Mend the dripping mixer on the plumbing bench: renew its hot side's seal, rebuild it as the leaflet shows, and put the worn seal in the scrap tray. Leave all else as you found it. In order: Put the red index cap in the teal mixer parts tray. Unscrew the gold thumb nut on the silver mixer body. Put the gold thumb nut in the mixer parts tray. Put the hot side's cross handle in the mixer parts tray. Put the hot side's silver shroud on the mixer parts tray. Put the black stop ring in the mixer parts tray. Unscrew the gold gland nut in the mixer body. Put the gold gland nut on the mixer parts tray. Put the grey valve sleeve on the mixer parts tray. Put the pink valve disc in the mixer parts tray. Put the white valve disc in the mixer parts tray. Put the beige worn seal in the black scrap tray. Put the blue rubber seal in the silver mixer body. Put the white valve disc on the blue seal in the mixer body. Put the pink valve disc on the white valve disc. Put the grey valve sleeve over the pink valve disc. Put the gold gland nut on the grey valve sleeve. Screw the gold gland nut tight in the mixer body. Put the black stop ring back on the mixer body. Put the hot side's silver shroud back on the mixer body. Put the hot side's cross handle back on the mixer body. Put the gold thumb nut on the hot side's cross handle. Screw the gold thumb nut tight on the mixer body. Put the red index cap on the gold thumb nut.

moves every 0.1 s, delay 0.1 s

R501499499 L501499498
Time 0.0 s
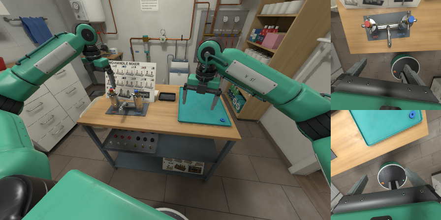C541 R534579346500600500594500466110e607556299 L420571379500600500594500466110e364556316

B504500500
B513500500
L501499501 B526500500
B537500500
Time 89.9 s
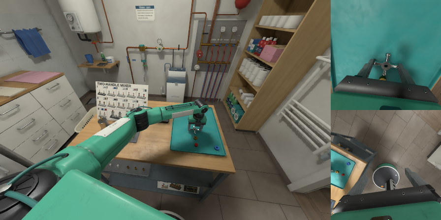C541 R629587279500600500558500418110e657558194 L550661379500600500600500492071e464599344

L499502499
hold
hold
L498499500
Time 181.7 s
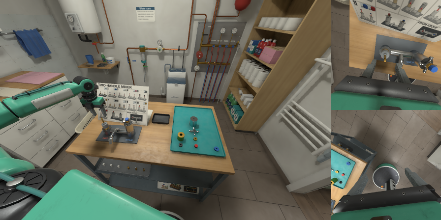C541 R629590279500600500558500418110e658559194 L395624377500600500600500493056e350564295

L500520499
L500520499
L500519499
L500520499
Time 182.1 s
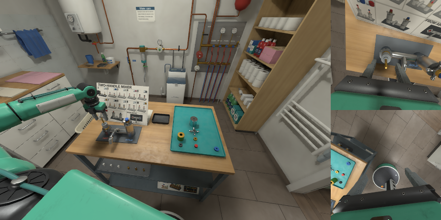C541 R629590279500600500558500418110e658559194 L394634377500600500600500493056e351565296

L500519499
L500519498
L500518498
L500513498
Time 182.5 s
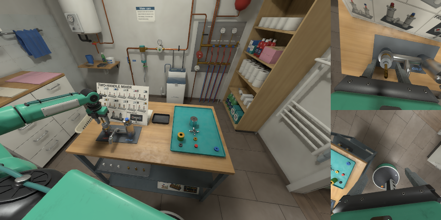C541 R629590279500600500558500418110e658559194 L394642377500600500600500493056e351567297

L500508499
L500504499
L500503499
hold
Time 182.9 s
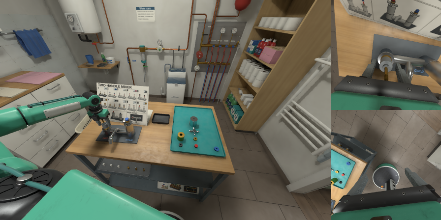C541 R629590279500600500558500418110e658559194 L394646377500600500600500493056e351568297

hold
L500499500500500500494
hold
L501499499500500500494
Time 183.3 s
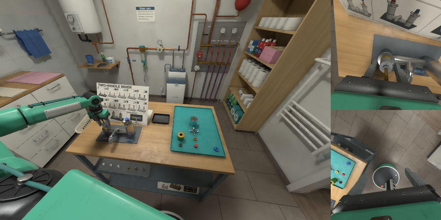C541 R629590279500600500558500418110e658559194 L394646377500600500600500493050e352568298

hold
L500499499500500500494
hold
L500499499500500500494
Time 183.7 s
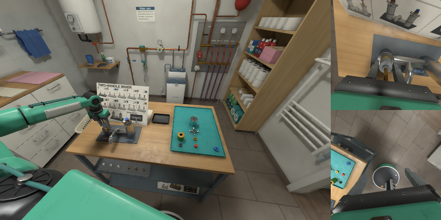C541 R629590279500600500558500418110e658559194 L394646377500600500600500493038e352568298

hold
L500499499500500500494
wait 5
L501499499
hold
hold
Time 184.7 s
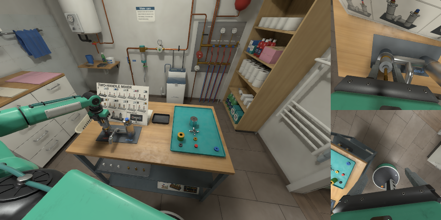C541 R629590279500600500558500418110e658559194 L395646377500600500600500493035e352568298

L501498498
L501497498
L500496498
L500495498
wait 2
